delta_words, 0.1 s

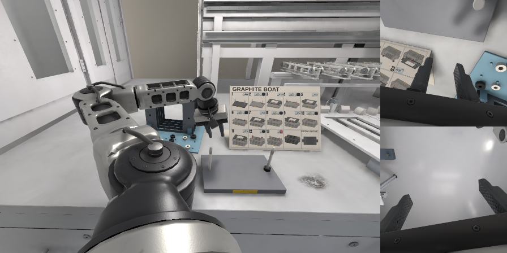R 243 237 -603, 0 100 0, -23 0 97, 110. L 103 307 522, 31 91 26, -94 25 22, 36. Base. Head 77 28. Camera 1261, 0 47 88, 100 0 0

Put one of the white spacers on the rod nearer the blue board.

R right 0 L left 20 down 7 away 11 tipnear 7 ccw 19 tipright 6 B500500500 E499500
